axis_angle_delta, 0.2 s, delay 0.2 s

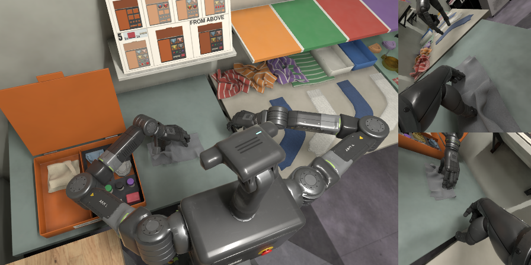R 374 -203 904, 5 5 -100, 77 64 7, 28, tips 15 17 125, 15 76 125, 6 43 74, -10 40 66, -21 40 59. L 436 46 815, 1 -2 -100, 7 100 -2, 88, tips 15 4 124, 21 -98 126, 4 -98 125, -13 -96 122, -28 -103 103. Base. Camera -114 215 1901, 46 -23 -86, -34 -94 7

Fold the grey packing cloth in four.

right position: 0.0 0.0 0.0; gripper: 2.7; thumb: 0.0 0.0 0.0; index: 0.1 -0.1 0.0; middle: 0.0 0.0 0.0; ring: 0.0 0.0 -0.1; little: 0.0 0.0 0.0
left position: 0.0 0.1 -0.3; rotation: 0.82 0.57 -0.09 0.3; gripper: 6.4; thumb: 0.0 -1.3 0.2; index: 0.0 0.1 0.0; middle: 0.0 0.5 0.0; ring: 0.0 0.1 0.0; little: 0.0 -0.1 -0.1
base: 0.0 0.0 0.0
